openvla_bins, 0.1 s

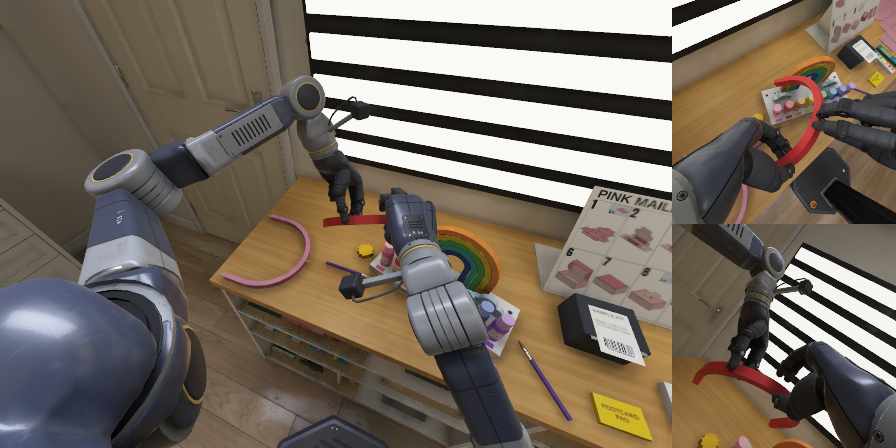R 99 -11 492, -3 -2 100, -2 -100 -2, 22, tips 14 29 124, 23 66 125, 5 67 125, -10 43 56, -22 42 51. L 25 -14 532, 3 100 0, -59 2 -80, 9, tips 16 -36 124, 24 -61 125, 7 -60 125, -10 -43 56, -22 -42 51. Base. Camera 653, 0 -70 -72

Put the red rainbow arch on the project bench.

131 128 116 120 125 132 88 128 128 128 128 128 128 128 128 128 128 128 130 128 128 129 128 128 135 130 129 128 0 128 128 128 128 128 128 128 128 128 128 128 128 128 128 128 128 128 128
